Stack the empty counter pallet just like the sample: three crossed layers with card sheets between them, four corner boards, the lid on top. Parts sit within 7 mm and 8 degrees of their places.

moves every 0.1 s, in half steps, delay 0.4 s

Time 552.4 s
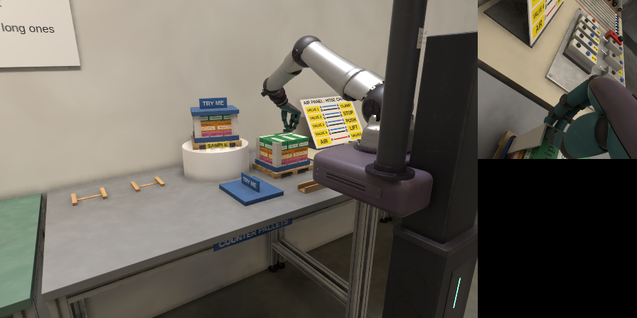C517 R559566604500600498588501547000t515538624i524553626m506554625r490543556l478542551e557483508

Rt501495501r500497504
Rr500498504l500500502
Rr500499505l500500502
hold
Rl500500502
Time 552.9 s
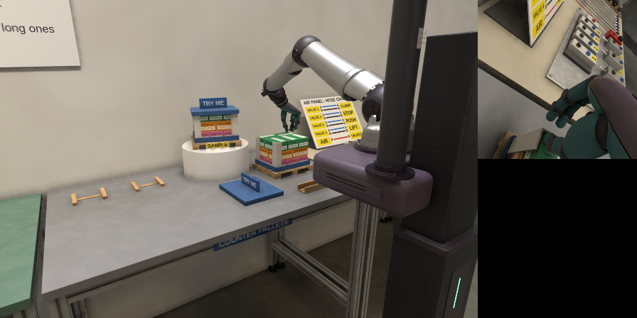C517 R559566604500600498588501547015t515531624i524561625m506561625r490542560l479539555e557483508

Rl500500502
Rt500500501
Rl500500501
R503494499
R503488499t499500500
R503478499
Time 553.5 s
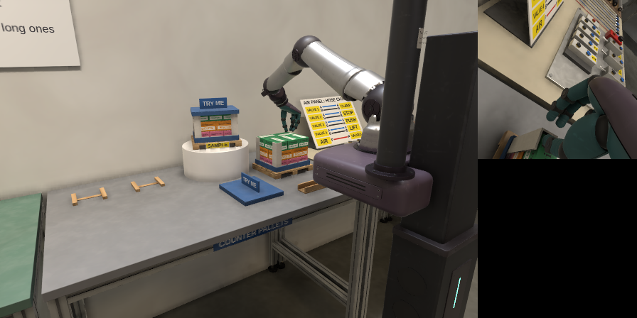C517 R559566604500600498588501547016t515530625i524561625m506561625r490540566l478539559e557483508

R503468497t500502499
R512462485500508500500
R524462471500516500500
R536468454500530500500t500501500
R543478442500540500500
R548488433500546500500
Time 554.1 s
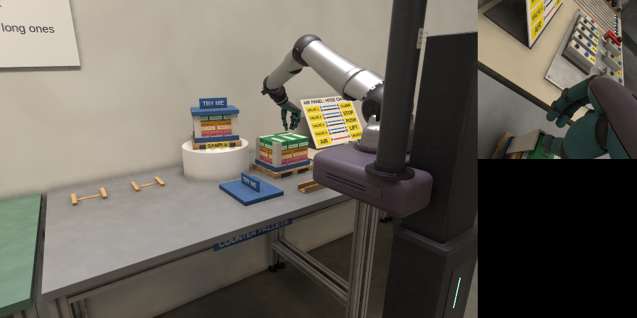C517 R560562603500600498588501547015t515531625i524561625m506561625r490540566l478539559e558481507

R551496430499548497500
R551500430499550497500
R550502429498550499500
R548502429500550500500
R550502429500548500500e513476490
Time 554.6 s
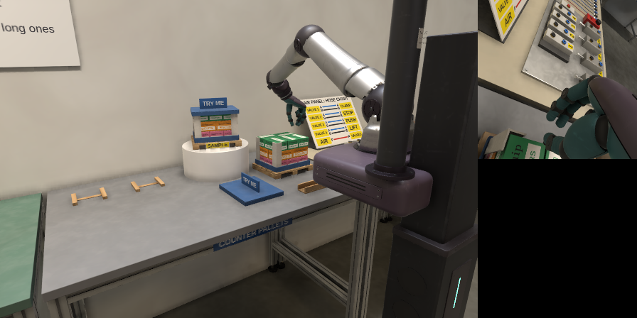C517 R568557592499600499597501523013t515533624i524561625m506561625r490540566l478539559e558474502

R550502429500548500500
R551502430500550500500
R551502430498550499500
R552502428498550499500
R550502427498550499500
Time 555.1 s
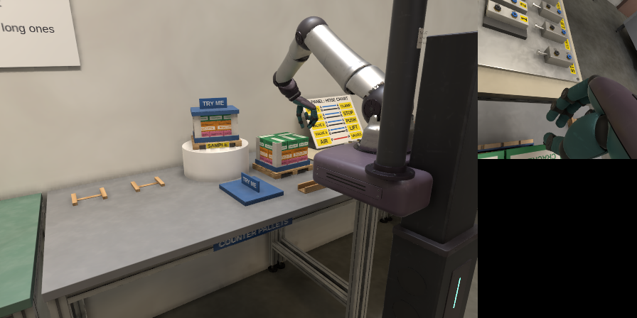C517 R576558580499600499600501492013t515533624i524561625m506561625r490540566l478539559e559469499

R550500427501550498500
R550502429501550498500
R549502431500548500500
R551506432500548500500
R553510431500548500500
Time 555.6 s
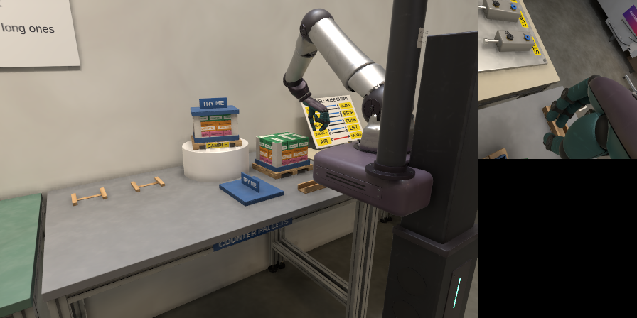C517 R587559564499600499589500455013t515533624i524561625m506561625r490540566l478539559e562464497

R553518433500550500500
R549524438500548500500e527496507
R544530444498542499500
R537532450498532499500
R532530457500522500500
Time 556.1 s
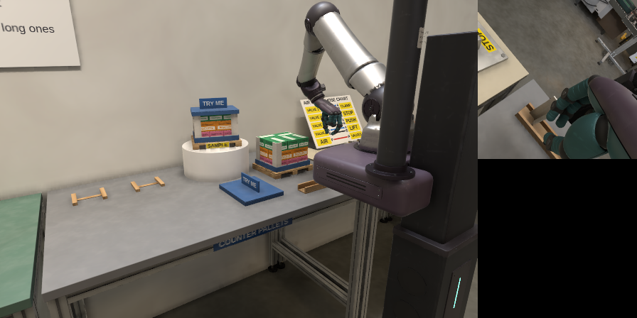C517 R596560552500600500572501430013t515533624i524561625m506561625r490540566l478539559e566461495

R526528463
R521524470500504500500
R519520473
R515514478
R514510482
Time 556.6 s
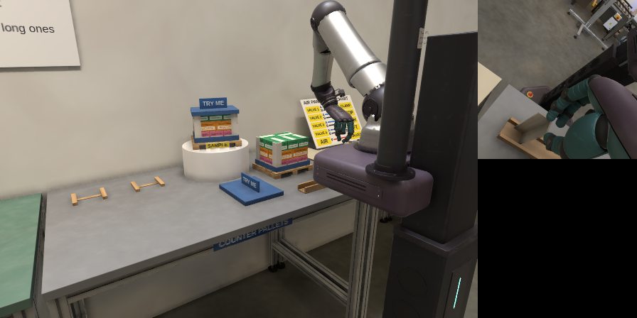C517 R603566541500600500552500415013t515533624i524561625m506561625r490540566l478539559e569460496

hold
hold
hold
R501500498
hold
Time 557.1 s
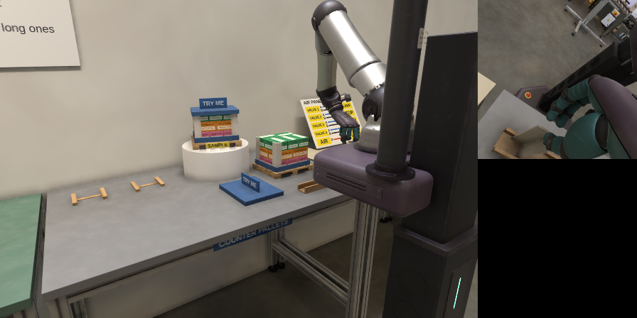C517 R607570537500600500551500414013t515533624i524561625m506561625r490540566l478539559e570460496

hold
hold
hold
hold
R498500499
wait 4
R501504498t500496500i500503500m500503500
R501508498
